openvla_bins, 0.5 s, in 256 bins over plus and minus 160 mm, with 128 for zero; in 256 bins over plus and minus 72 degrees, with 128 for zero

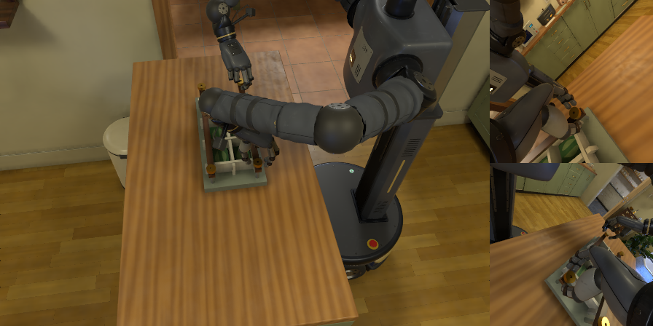R -11 -263 1265, 0 61 79, 51 68 -53, 33, tips 15 23 124, 23 71 125, 7 71 125, -10 40 66, -22 39 59. L 34 -6 1063, 1 61 79, -100 -2 2, 33, tips 15 -23 124, 24 -71 125, 6 -71 125, -10 -40 66, -22 -39 59. Base. Camera 930, 0 -61 -79

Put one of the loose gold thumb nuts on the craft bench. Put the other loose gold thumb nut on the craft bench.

128 127 128 128 129 129 87 128 128 128 128 128 128 128 128 128 128 128 128 128 128 128 128 128 128 128 129 129 88 128 128 128 128 128 128 128 128 128 128 128 128 128 128 128 128 128 128
